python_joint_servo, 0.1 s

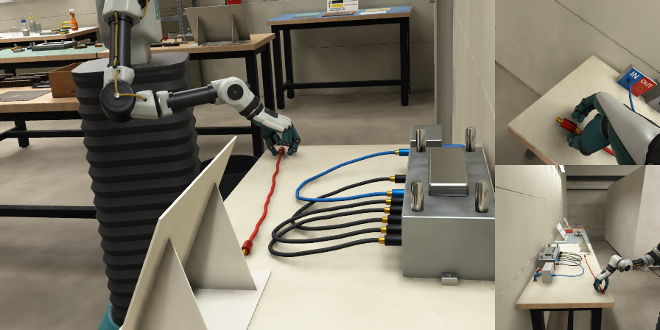R joints -12 31 110 24 -54 23, 410 -349 16, 8 14 -99, 99 -14 6, 28, tips 15 25 124, 24 68 125, 6 68 125, -10 41 66, -21 39 60. Torso joints 447. Base. Camera 320 -2107 521, -1 96 -29, 100 -2 -9
arm.servo_j([-0.217, 0.538, 1.916, 0.415, -0.939, 0.395])
arm.gripper.move(0.028)
arm.move_thumb(0.015, 0.025, 0.124)
arm.move_index(0.024, 0.068, 0.125)
arm.move_middle(0.006, 0.068, 0.125)
arm.move_ring(-0.010, 0.041, 0.066)
arm.move_little(-0.021, 0.039, 0.060)
torso.move(0.447)
base.move(0.000, 0.000, 0.000)

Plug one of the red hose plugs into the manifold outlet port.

arm.servo_j([-0.223, 0.539, 1.911, 0.416, -0.928, 0.395])
arm.gripper.move(0.019)
arm.move_thumb(0.015, 0.030, 0.124)
arm.move_index(0.024, 0.064, 0.125)
arm.move_middle(0.006, 0.063, 0.125)
arm.move_ring(-0.010, 0.041, 0.065)
